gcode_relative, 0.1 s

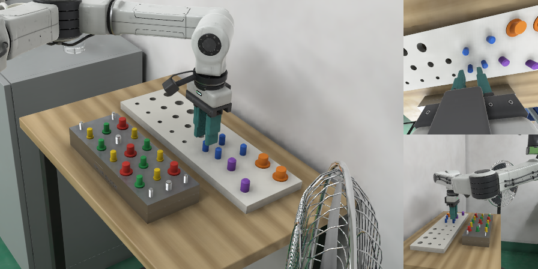R 810 -23 862, 0 0 -100, 0 -100 0, 29. Base. Camera 120 -883 1560, 52 66 -54, 80 -59 5

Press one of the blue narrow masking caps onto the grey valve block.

G91 G1 X-0.6 Y-0.1 Z-7.0
